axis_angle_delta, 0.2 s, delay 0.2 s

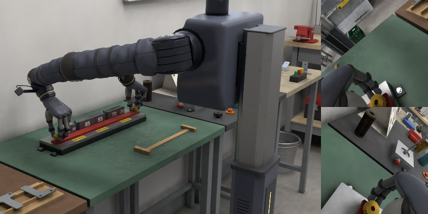R 541 -229 61, 1 0 -100, -6 -100 0, 23, tips 15 27 125, 23 65 125, 6 65 124, -10 43 56, -22 42 51. L 563 201 61, -1 0 -100, 100 -4 -1, 23, tips 16 -26 125, 24 -64 125, 6 -64 126, -10 -43 56, -22 -42 51. Base. Camera -629 1330 689, 53 -79 -31, -83 -56 1

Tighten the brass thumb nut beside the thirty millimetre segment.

right position: 0.0 -0.2 0.0; rotation: 0.00 0.00 1.00 31.6; gripper: 3.2; thumb: 0.0 -0.5 0.0; index: 0.0 0.5 0.0; middle: 0.0 0.5 0.0; ring: 0.0 0.0 0.0; little: 0.0 0.0 0.0
left position: -0.1 -0.1 0.0; rotation: 0.02 -0.01 1.00 31.5; gripper: 3.3; thumb: 0.0 0.5 0.0; index: 0.0 -0.6 0.0; middle: 0.0 -0.6 0.0; ring: 0.0 0.0 0.1; little: 0.1 0.0 0.1
base: 0.0 0.0 0.0
